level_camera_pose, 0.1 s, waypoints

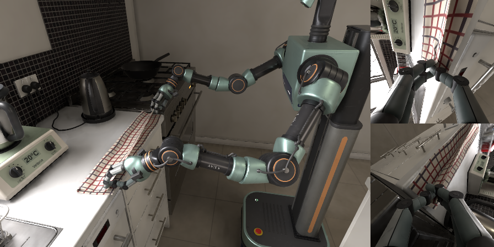R -166 498 1036, -51 65 -57, -43 -76 -48, 0, tips 0 1 143, 12 -5 144, -12 6 148. L -252 503 529, -87 50 0, 50 87 0, 0, tips 0 3 144, 12 -3 148, -12 0 146. Camera 1432, -1 49 87, 100 2 0
R458625509449565443457424452000t500500500i500500500m500500500 L437626382413550500550587500000t500500500i500500500m500500500

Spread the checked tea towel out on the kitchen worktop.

R459624509448564443457423453000t500524482i500481488m500473485 L437626382413549500549587500000t500471480i500527483m500523485
